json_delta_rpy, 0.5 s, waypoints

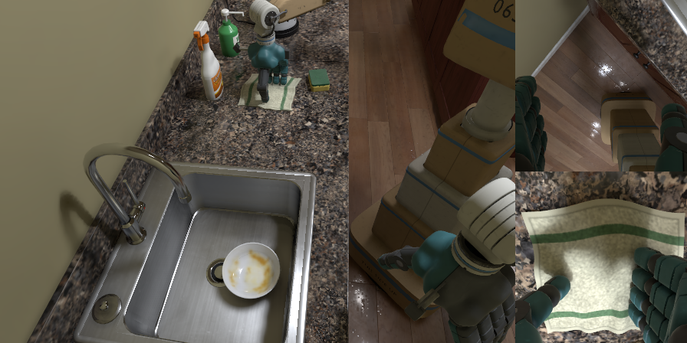R 397 -587 898, 0 0 -100, -77 -63 0, 82, tips 0 -55 179, 43 52 183, 14 52 183, -14 52 183, -43 52 183. L 652 241 1037, 0 0 -100, 0 -100 0, 156, tips 0 97 180, 43 -93 183, 14 -93 183, -14 -93 183, -43 -93 183. Camera 974 258 1650, -32 -56 -77, -81 58 -8

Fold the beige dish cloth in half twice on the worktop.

{"right": {"position": {"x": 4.6, "y": 5.0, "z": -1.7}, "rotation": {"roll": 0.2, "pitch": -0.1, "yaw": 0.0}, "grip": 0.42, "thumb": {"thumb_x": 0.0, "thumb_y": 8.6, "thumb_z": 0.8}, "index": {"index_x": 0.0, "index_y": -6.4, "index_z": 0.1}, "middle": {"middle_x": 0.0, "middle_y": -6.4, "middle_z": 0.1}, "ring": {"ring_x": 0.0, "ring_y": -6.4, "ring_z": 0.1}, "little": {"little_x": 0.0, "little_y": -6.4, "little_z": 0.1}}, "left": {"position": {"x": 0.1, "y": 0.1, "z": -0.1}, "rotation": {"roll": -0.1, "pitch": -0.1, "yaw": 0.0}}}
